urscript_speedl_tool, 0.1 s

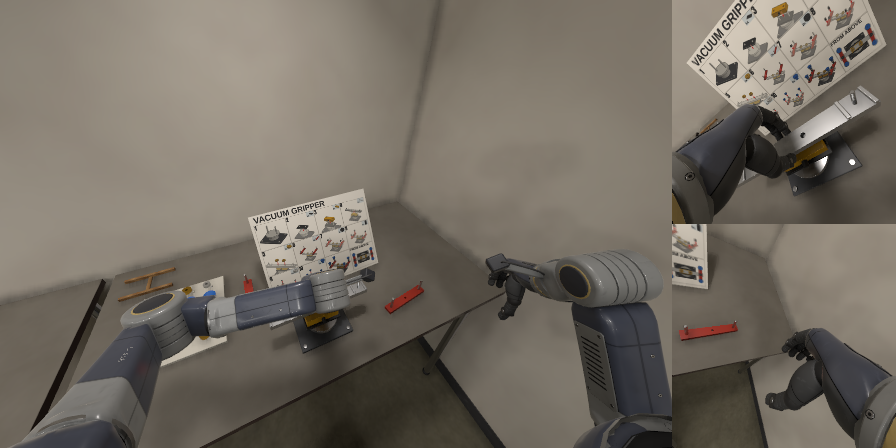R 365 438 296, 0 100 0, 33 0 94, 72, tips 15 3 124, 21 91 125, 4 90 125, -13 91 121, -28 91 109. L -45 554 359, 0 100 0, 41 0 -91, 26, tips 15 -27 124, 24 -68 125, 7 -69 125, -10 -43 56, -22 -42 51. Base. Camera 677, 0 61 79, 100 0 0

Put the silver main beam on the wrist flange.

speedl(in_tool([0.000, 0.000, 0.000, 0.00, 0.00, 0.00]), a=5) # right
rq_move(64) # right
set_thumb([0.000, 0.000, 0.000]) # right
set_index([0.000, 0.000, 0.000]) # right
set_middle([0.000, 0.000, 0.000]) # right
set_ring([0.000, 0.000, 0.000]) # right
set_little([0.000, 0.000, 0.000]) # right
speedl(in_tool([0.000, -0.002, 0.040, 0.00, 0.00, 0.00]), a=5) # left
rq_move(226) # left
set_thumb([0.000, 0.000, 0.000]) # left
set_index([0.000, 0.000, 0.000]) # left
set_middle([0.000, 0.000, 0.000]) # left
set_ring([0.000, 0.000, 0.000]) # left
set_little([0.000, 0.000, 0.000]) # left
set_base([0.000, 0.000, 0.00])
